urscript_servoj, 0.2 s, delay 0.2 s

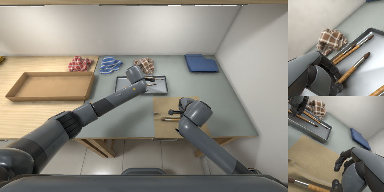R joints -9 39 -35 133 -7 -81 61, 427 -195 59, 0 0 -100, 97 -23 0, 8, tips 17 29 107, 25 64 109, 6 44 75, -13 40 67. L joints 40 20 -54 79 12 -66 61, 646 27 23, 0 0 -100, -100 0 0, 8, tips 17 -35 123, 25 -60 124, 6 -59 124, -13 -41 61. Torso joints 665. Base. Head 0 54. Camera 123 0 629, 58 0 -81, 0 -100 0
servoj([-0.1583, 0.6818, -0.6175, 2.3161, -0.1145, -1.4071, 1.0594]) # right
rq_move(233) # right
set_thumb([0.017, 0.029, 0.107]) # right
set_index([0.025, 0.064, 0.109]) # right
set_middle([0.006, 0.044, 0.075]) # right
set_ring([-0.013, 0.040, 0.067]) # right
servoj([0.6937, 0.3517, -0.9505, 1.3714, 0.2079, -1.1566, 1.0732]) # left
rq_move(234) # left
set_thumb([0.017, -0.035, 0.123]) # left
set_index([0.025, -0.060, 0.124]) # left
set_middle([0.006, -0.059, 0.124]) # left
set_ring([-0.013, -0.041, 0.061]) # left
set_torso([0.665])
set_base([0.000, 0.000, 0.0000])
set_head([0.0000, 0.9494])

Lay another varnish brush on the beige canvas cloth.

servoj([-0.1520, 0.6784, -0.6194, 2.3147, -0.1140, -1.4124, 1.0588]) # right
set_thumb([0.017, 0.028, 0.108]) # right
set_index([0.026, 0.063, 0.109]) # right
servoj([0.7011, 0.3859, -0.9109, 1.4587, 0.2384, -1.2278, 1.0427]) # left
rq_move(210) # left
set_thumb([0.017, -0.030, 0.124]) # left
set_index([0.025, -0.063, 0.124]) # left
set_middle([0.006, -0.065, 0.125]) # left
set_ring([-0.013, -0.040, 0.064]) # left
